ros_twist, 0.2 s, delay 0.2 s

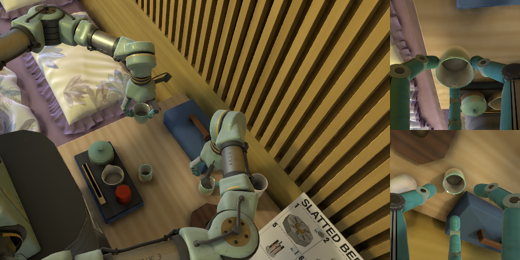R 569 -114 879, -1 0 -100, 0 100 0, 63, tips 0 -40 147, 34 20 146, -34 19 146. L 506 191 876, 0 0 -100, 44 -90 0, 51, tips 0 34 146, 29 -17 146, -28 -17 146. Camera 182 -389 1741, 41 40 -82, 81 -57 13

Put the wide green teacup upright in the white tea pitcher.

right_twist: {linear: {x: 0.000, y: 0.000, z: 0.000}, angular: {x: 0.00, y: 0.00, z: 0.00}}
right_gripper: {position: 0.063}
right_thumb: {thumb_x: 0.000, thumb_y: 0.000, thumb_z: 0.000}
right_index: {index_x: 0.000, index_y: 0.000, index_z: 0.000}
right_middle: {middle_x: 0.000, middle_y: 0.000, middle_z: 0.000}
left_twist: {linear: {x: -0.082, y: -0.077, z: 0.004}, angular: {x: 0.00, y: 0.00, z: 0.00}}
left_gripper: {position: 0.036}
left_thumb: {thumb_x: 0.000, thumb_y: 0.000, thumb_z: 0.000}
left_index: {index_x: 0.000, index_y: 0.000, index_z: 0.000}
left_middle: {middle_x: 0.000, middle_y: 0.000, middle_z: 0.000}
